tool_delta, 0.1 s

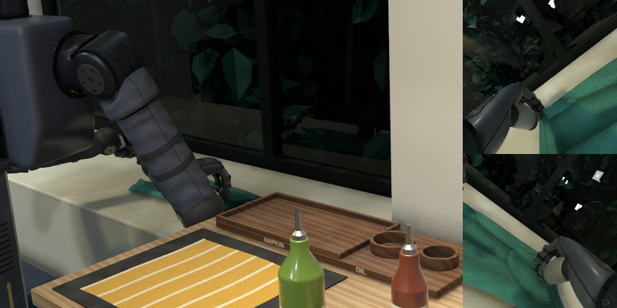R -83 617 1834, 35 89 31, 66 -46 59, 0, tips 17 47 120, 21 60 125, 4 54 124, -12 52 122, -28 53 109. L -219 618 2062, 35 88 31, -66 47 -58, 0, tips 12 -47 121, 17 -59 126, 3 -55 126, -12 -49 121, -28 -51 109. Base. Camera 652, -2 27 96, 100 7 0

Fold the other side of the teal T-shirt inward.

R499504497t503522488i499480492m500494496r500500500l500500500 L500497499t508477486i502521491m501510495r500500500l500500500 B500500500
